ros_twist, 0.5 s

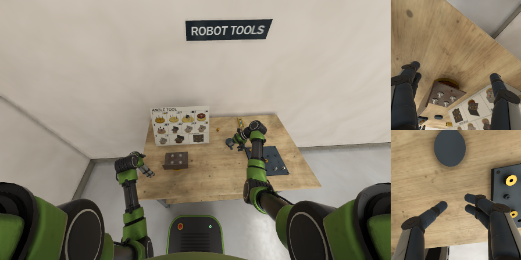R 573 -279 91, 0 1 -100, -2 -100 -1, 32, tips 0 -25 146, 12 24 146, -12 24 146. L 447 306 97, 13 -22 -97, 86 50 0, 126, tips 0 75 145, 12 -74 147, -12 -74 147. Base. Head 0 52. Camera 109 0 887, 62 0 -79, 0 -100 0

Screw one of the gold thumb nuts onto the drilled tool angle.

right_twist: {linear: {x: 0.023, y: -0.173, z: -0.029}, angular: {x: 0.00, y: 0.00, z: -0.01}}
right_gripper: {position: 0.032}
right_thumb: {thumb_x: 0.000, thumb_y: 0.000, thumb_z: 0.000}
right_index: {index_x: 0.000, index_y: 0.000, index_z: 0.000}
right_middle: {middle_x: 0.000, middle_y: 0.000, middle_z: 0.000}
left_twist: {linear: {x: 0.000, y: -0.001, z: 0.000}, angular: {x: 0.00, y: 0.00, z: 0.00}}
left_gripper: {position: 0.126}
left_thumb: {thumb_x: 0.000, thumb_y: 0.000, thumb_z: 0.000}
left_index: {index_x: 0.000, index_y: 0.000, index_z: 0.000}
left_middle: {middle_x: 0.000, middle_y: 0.000, middle_z: 0.000}
cmd_vel: {linear: {x: 0.000, y: 0.000}, angular: {z: 0.000}}
head: {pan: 0.00, tilt: 0.00}
